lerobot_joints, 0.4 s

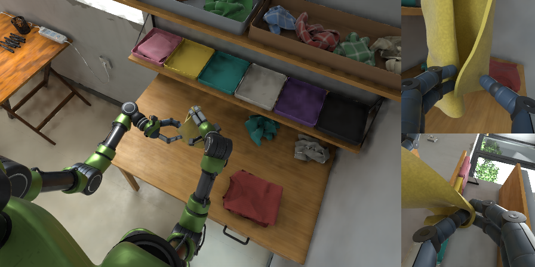R joints -5 14 118 24 -90 -50, 633 -24 1186, 57 81 -10, -20 26 95, 0, tips 0 -5 146, 12 9 148, -12 9 148. L joints 5 17 78 84 -111 9, 598 37 1031, 42 -89 -17, -91 -42 1, 30, tips 0 24 146, 12 -23 147, -12 -23 147. Torso joints 687. Base. Camera 123 -305 2017, 45 22 -86, 46 -89 1
{"right_j1.pos": -4.6, "right_j2.pos": 14.3, "right_j3.pos": 117.7, "right_j4.pos": 24.2, "right_j5.pos": -90.5, "right_j6.pos": -49.8, "right_grip.pos": 0, "right_thumb_x.pos": 0.0, "right_thumb_y.pos": -5.4, "right_thumb_z.pos": 146.4, "right_index_x.pos": 11.5, "right_index_y.pos": 9.0, "right_index_z.pos": 147.6, "right_middle_x.pos": -11.5, "right_middle_y.pos": 8.7, "right_middle_z.pos": 147.6, "left_j1.pos": 5.3, "left_j2.pos": 16.8, "left_j3.pos": 77.8, "left_j4.pos": 83.7, "left_j5.pos": -111.2, "left_j6.pos": 8.6, "left_grip.pos": 24, "left_thumb_x.pos": 0.0, "left_thumb_y.pos": 24.1, "left_thumb_z.pos": 145.7, "left_index_x.pos": 11.5, "left_index_y.pos": -23.2, "left_index_z.pos": 146.5, "left_middle_x.pos": -11.5, "left_middle_y.pos": -23.0, "left_middle_z.pos": 147.0, "t1.pos": 687.1, "forward.pos": 0.0, "left.pos": 0.0, "turn_left.pos": 0.0}

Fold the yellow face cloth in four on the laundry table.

{"right_j1.pos": -4.6, "right_j2.pos": 14.3, "right_j3.pos": 117.8, "right_j4.pos": 24.2, "right_j5.pos": -90.5, "right_j6.pos": -49.8, "right_grip.pos": 0, "right_thumb_x.pos": 0.0, "right_thumb_y.pos": 13.4, "right_thumb_z.pos": 136.7, "right_index_x.pos": 11.5, "right_index_y.pos": -5.4, "right_index_z.pos": 141.3, "right_middle_x.pos": -11.5, "right_middle_y.pos": -5.5, "right_middle_z.pos": 141.1, "left_j1.pos": 5.4, "left_j2.pos": 16.8, "left_j3.pos": 77.8, "left_j4.pos": 83.7, "left_j5.pos": -111.2, "left_j6.pos": 8.6, "left_grip.pos": 24, "left_thumb_x.pos": 0.0, "left_thumb_y.pos": 23.7, "left_thumb_z.pos": 145.9, "left_index_x.pos": 11.5, "left_index_y.pos": -23.4, "left_index_z.pos": 147.2, "left_middle_x.pos": -11.5, "left_middle_y.pos": -22.9, "left_middle_z.pos": 147.0, "t1.pos": 687.2, "forward.pos": 0.0, "left.pos": -0.1, "turn_left.pos": 0.0}
